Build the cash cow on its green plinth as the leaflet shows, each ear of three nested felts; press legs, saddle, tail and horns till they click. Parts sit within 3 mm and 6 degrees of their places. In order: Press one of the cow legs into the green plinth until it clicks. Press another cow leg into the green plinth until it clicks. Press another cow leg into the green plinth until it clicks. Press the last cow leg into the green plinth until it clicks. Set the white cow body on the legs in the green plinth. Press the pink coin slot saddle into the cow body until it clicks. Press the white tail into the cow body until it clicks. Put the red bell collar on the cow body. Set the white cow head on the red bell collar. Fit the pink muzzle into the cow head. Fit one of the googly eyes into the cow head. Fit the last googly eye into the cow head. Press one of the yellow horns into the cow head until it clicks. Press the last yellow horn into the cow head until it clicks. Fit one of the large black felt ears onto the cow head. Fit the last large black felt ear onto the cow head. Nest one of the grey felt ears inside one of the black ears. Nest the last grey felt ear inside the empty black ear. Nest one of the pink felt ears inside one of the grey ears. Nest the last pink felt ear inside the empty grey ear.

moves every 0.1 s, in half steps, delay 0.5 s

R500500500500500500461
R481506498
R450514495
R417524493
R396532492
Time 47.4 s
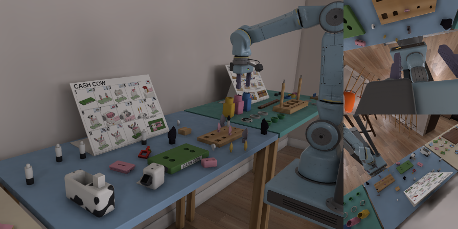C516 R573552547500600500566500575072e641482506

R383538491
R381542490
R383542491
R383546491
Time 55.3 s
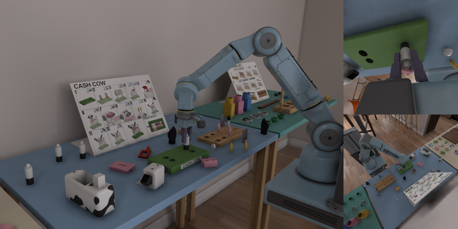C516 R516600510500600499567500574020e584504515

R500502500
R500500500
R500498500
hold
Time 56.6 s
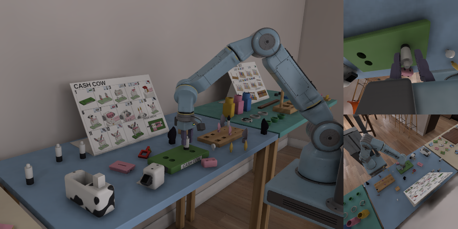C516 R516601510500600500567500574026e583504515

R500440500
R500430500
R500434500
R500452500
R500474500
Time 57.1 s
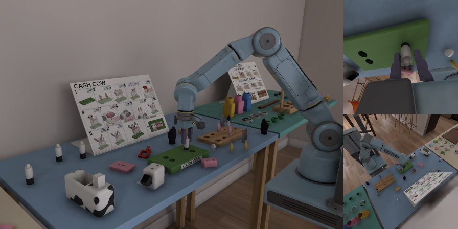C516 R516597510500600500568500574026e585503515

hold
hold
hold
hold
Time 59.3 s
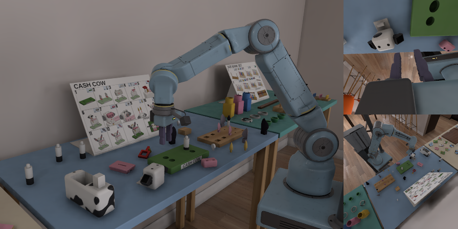C516 R492583452500600500549500587026e562499468

B505513513
hold
hold
hold
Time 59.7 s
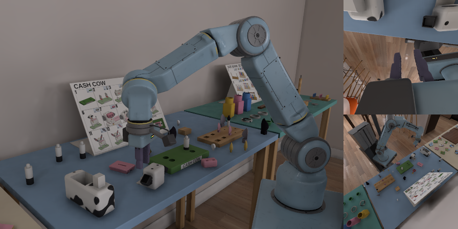C516 R480583413500600500535500594026e547499442

hold
hold
R483500528501500503507
R465500559502498505500
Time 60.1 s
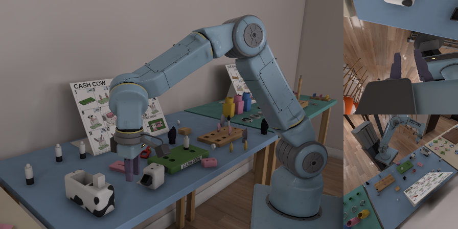C516 R478583405500600500532500595026e545499438

R449502584501498507500
R440502598500496509500
R436504607502496510500
R435508609504496511500
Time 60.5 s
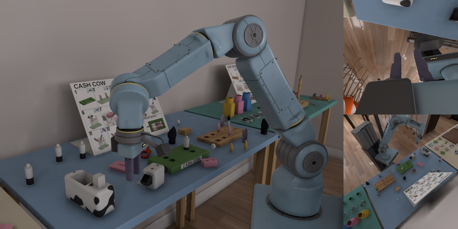C516 R477583407499600500532500595028e545499439

R434512606505496513500
R436514607504496515500
R437514605502496514500
R437514605503496512500
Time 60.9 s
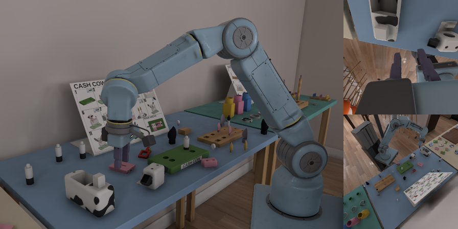C516 R463583430492600501529501596033e541501447

R437514605505496513500
R435514605504496515500
R434518606505496513500
R436522603504496511500
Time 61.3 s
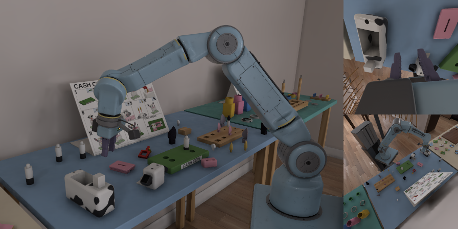C516 R450586451483599503526501597033e535506457

R436522598502498510500
R437522595502498510500
R453518571503498508500
R467514549502500505500
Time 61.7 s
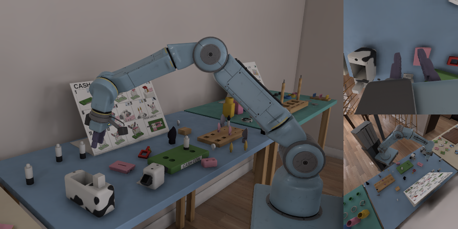C516 R436589474474596506523500597033e527515467

R483506523
R494502508
hold
hold
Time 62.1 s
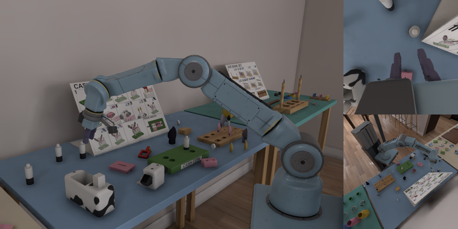C516 R424594494468595507521500598033e519529477

hold
hold
hold
hold
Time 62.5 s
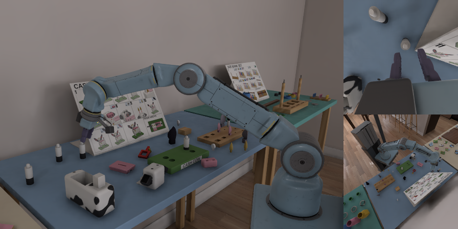C516 R421595497467594507521500598033e517532479

hold
R493524501
R486546502
R483552503
R489536506499498502500
R493520506
hold
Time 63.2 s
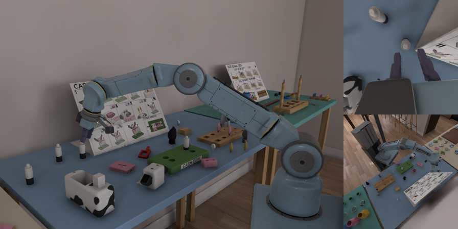C516 R420598497467594507521500598033e516533479

hold
R500498500500500500482
R500500500
hold
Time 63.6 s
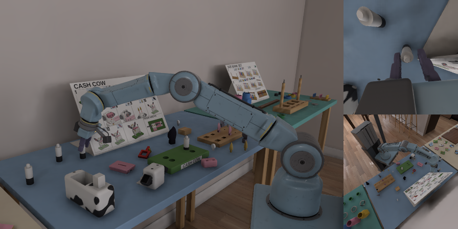C516 R418605498467594507520500598033e513540480

hold
hold
hold
hold
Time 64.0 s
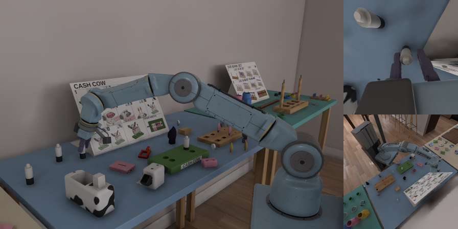C516 R418605498467594506520500598023e513540480

R500500500500500500490
hold
hold
hold
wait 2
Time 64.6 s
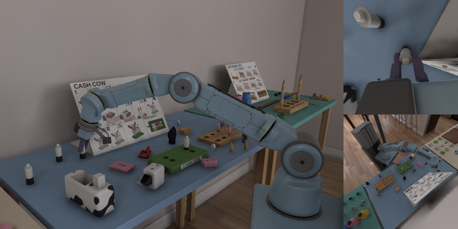C516 R418605498467594507520500598021e513540480

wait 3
R513470499
R532444497
R559442491
R577464489
R591474488500502500500e573410503
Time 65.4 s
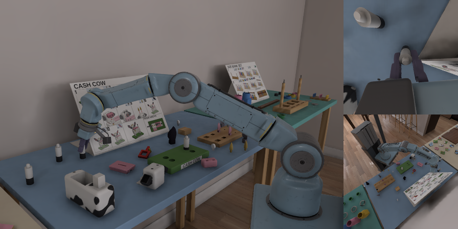C516 R418605498467594506520500598020e513540480

R603484485
R613494483
R620500482
R626500483
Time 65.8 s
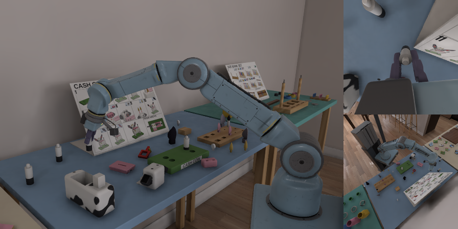C516 R429595497466594507520500598020e524523479

R629500482
R629502482
R627506481
R619510484501502498500
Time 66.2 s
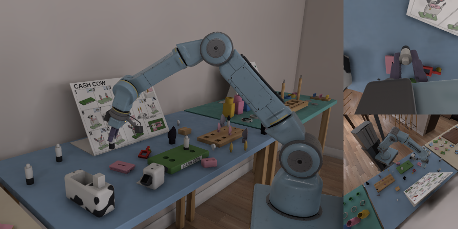C516 R454593493466594507521500598020e542505478

R592516487
R563520491
R530514496
R509506500
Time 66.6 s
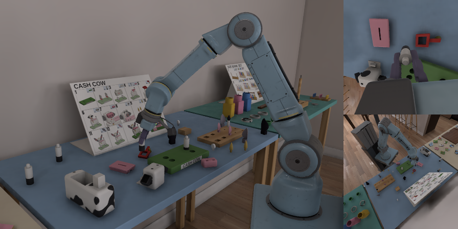C516 R486593489466594507521500598020e561493473

hold
hold
hold
hold
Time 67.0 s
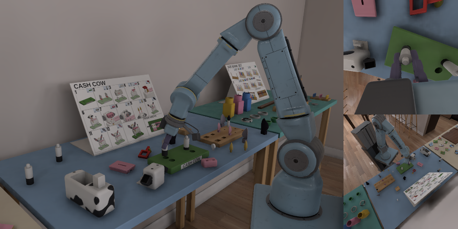C516 R497596487467594508522500598020e569489470

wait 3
R498506504498500499500
R499510506
R500512504498500499500
R500510500
hold
hold
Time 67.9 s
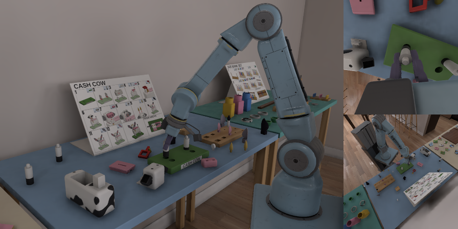C516 R497597487467594508522500598020e568489471

hold
R500508500
R500516500
R500516500
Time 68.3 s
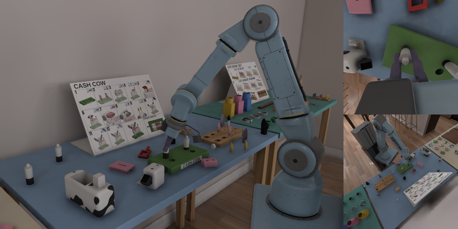C516 R497599488467594507522501598020e567490472

R500510500
R500508500
hold
hold
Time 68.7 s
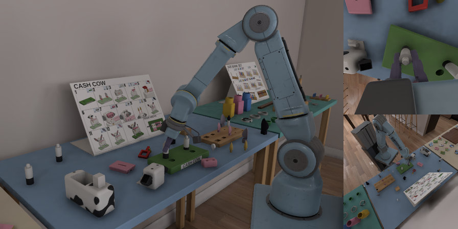C516 R497600488467594507522501598020e566491473

R500502500
R500498500
R500498500500500500500
hold
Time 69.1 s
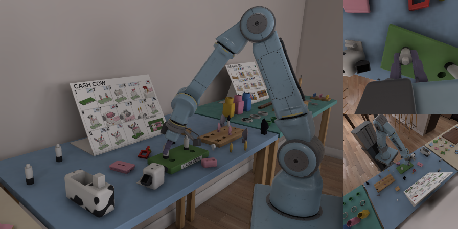C516 R497601488467594506522501597020e565491473

hold
R500498500500500500515
R500498500500500500506
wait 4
R507480499
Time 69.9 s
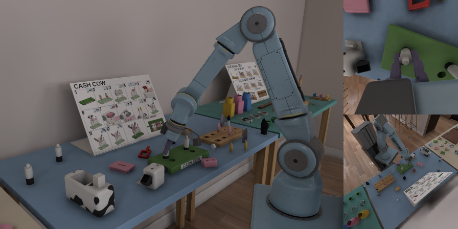C516 R497601488467594506522501598029e565491473

R511458496
R502438496501500503500
R482432496
R439454499501500507500
R394484502501500512507
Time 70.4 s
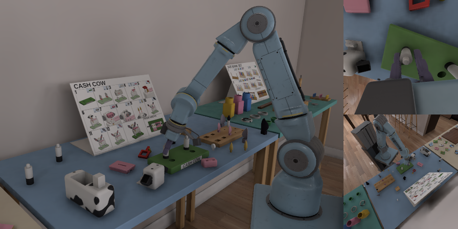C516 R497600488467594506522501598026e567490472

R374500502503498512500
R374500502503498512500
R372498501502500514500
R376500503504500515500
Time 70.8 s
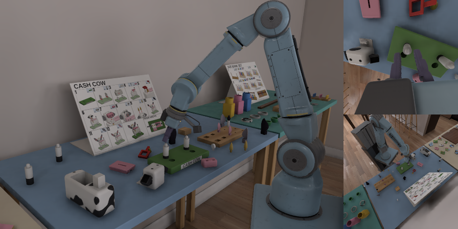C516 R489587487463593507522501598026e572488469

R377500501505500513500
R372500501503500512500
R371500503502500514500
R373500504504500515500
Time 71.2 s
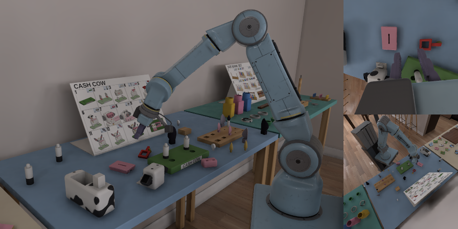C516 R465587488456589508521501598033e554496473

R374500502504500515500
R377502501504500515500
R388520504503500512500
R409542503502500510500
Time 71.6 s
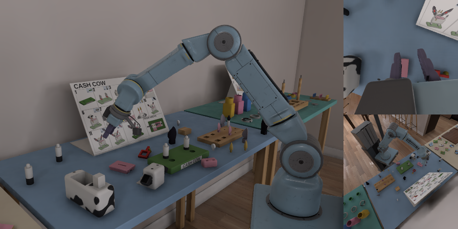C516 R434586488446584511521501598033e537507473

R446552502501500507500
R482550501
R499530502
hold
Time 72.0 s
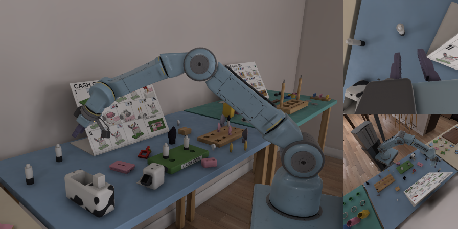C516 R411588488440579512520500598033e520525473

hold
hold
hold
hold
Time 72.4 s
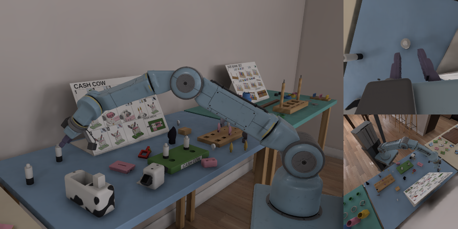C516 R404598489438577513520500598033e514535473

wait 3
R485520504
R471540507
R467546509
R474532508
R486518507
R495508502
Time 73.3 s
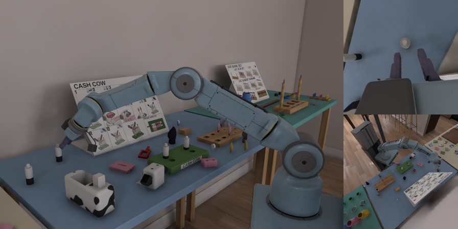C516 R403599489437577513520500598033e513537473

hold
R500500500500500500482
hold
hold
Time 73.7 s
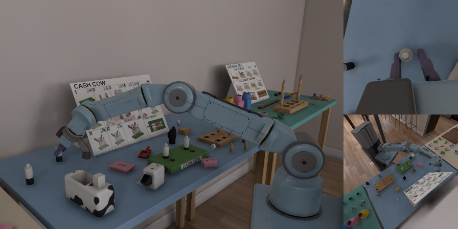C516 R398607491438577513520500598033e508547474

hold
hold
hold
hold
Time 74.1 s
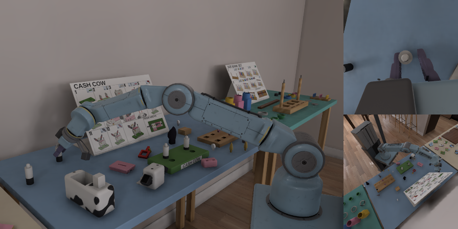C516 R398606491438577513520500598025e508547474

R500500500500500500490
hold
hold
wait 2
R500466500
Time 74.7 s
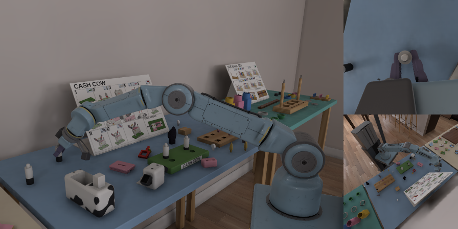C516 R398606491438577513520500598020e508547474

R501428498
R504394500
R509388500
R530416496e533438504
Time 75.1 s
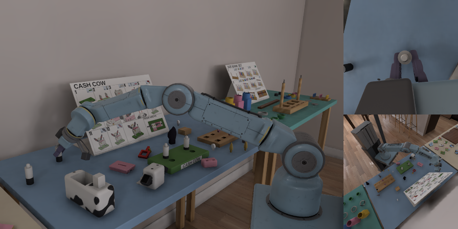C516 R398606491438577513520500598019e508547474

R553456493e549416509
R563476496
R571482495
R580494492
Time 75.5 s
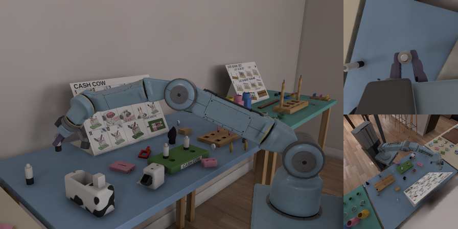C516 R398586491437577513520500598019e511540473

R591498493
R601500491
R614502490
R625500491
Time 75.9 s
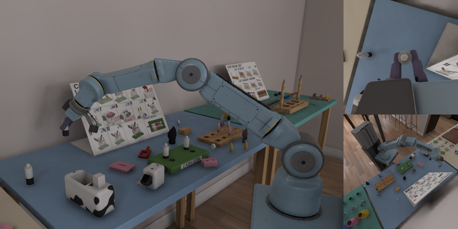C516 R409579490437577513520500598019e523522474

R629500491
R629500491501502498500
R630502489
R630500489
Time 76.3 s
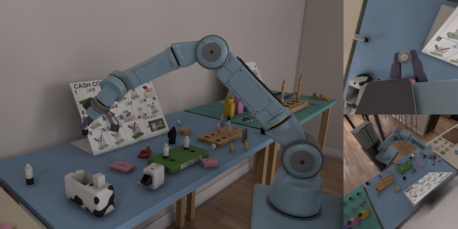C516 R430579488437577513521500598019e539505471

R629502491
R608502490
R569502494
R541504497
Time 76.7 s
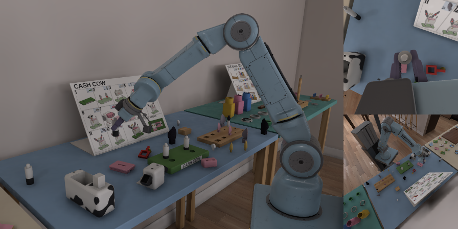C516 R459579486437577514522500598019e560492466

R534502498
R536502499500500500500
R537502497
R535502496
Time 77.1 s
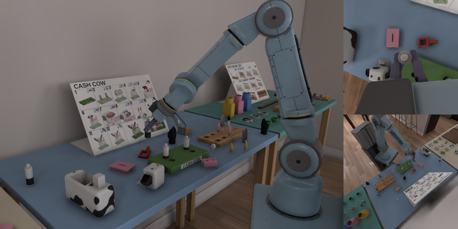C516 R485579484437577514522500598019e577485463

R534518498
R531548499
R528568497e467508525
R521568498
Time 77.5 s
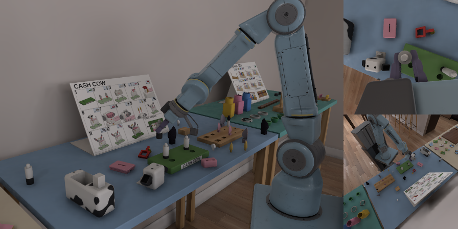C516 R493579483438577514522500598019e583484462

R512562503
R503546499
R500520500
R501502498
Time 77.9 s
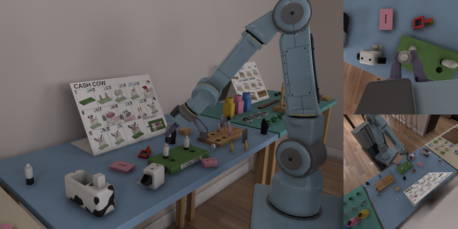C516 R499586483437577514521500598019e581485464

hold
hold
hold
hold
